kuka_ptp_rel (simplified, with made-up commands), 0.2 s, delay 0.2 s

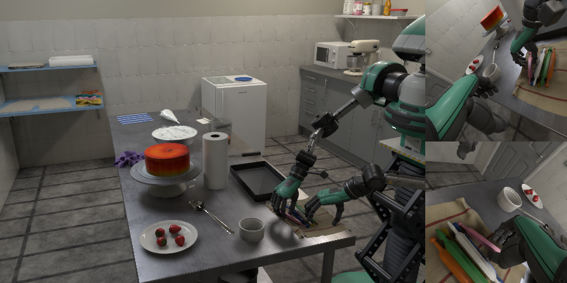R joints 48 20 -64 76 27 -54 37, 567 -24 858, 2 1 -100, 95 31 2, 20, tips 15 30 125, 21 64 125, 4 65 125, -12 64 122, -27 66 109. L joints 37 44 -40 92 65 -52 -16, 551 170 945, 11 -10 -99, -73 67 -14, 60, tips 15 -10 124, 21 -84 125, 4 -85 125, -13 -85 121, -28 -87 109. Torso joints 354. Base. Camera 1228 1047 1594, -31 -89 -34, -94 33 -1

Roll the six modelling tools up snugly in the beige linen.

R: GRIP(6.6)
R: SET_thumb({thumb_x 0.1, thumb_y 2.1, thumb_z 0.4})
R: SET_index({index_x 0.0, index_y -2.8, index_z 0.1})
R: SET_middle({middle_x 0.0, middle_y -3.9, middle_z 0.0})
R: SET_ring({ring_x 0.0, ring_y -3.8, ring_z 0.0})
R: SET_little({little_x -0.1, little_y -3.0, little_z 0.0})
L: GRIP(59.9)
